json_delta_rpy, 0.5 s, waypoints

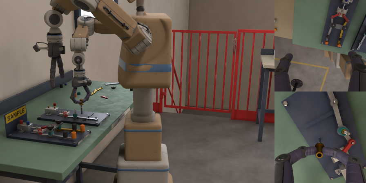R 326 -63 931, 0 0 -100, 69 72 0, 9, tips 0 -15 130, 0 11 130. L 338 316 1152, 0 0 -100, 0 -100 0, 126, tips 0 75 146, 0 -74 147. Base. Camera -13 1616 1472, 3 -96 -27, -100 -3 0

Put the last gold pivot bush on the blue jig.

{"right": {"position": {"x": -0.3, "y": -0.1, "z": -8.9}, "grip": 0.00, "thumb": {"thumb_x": 0.0, "thumb_y": 2.3, "thumb_z": -1.0}, "index": {"index_x": 0.0, "index_y": -3.6, "index_z": -1.7}}, "left": {"position": {"x": 0.0, "y": 0.1, "z": 0.0}}}
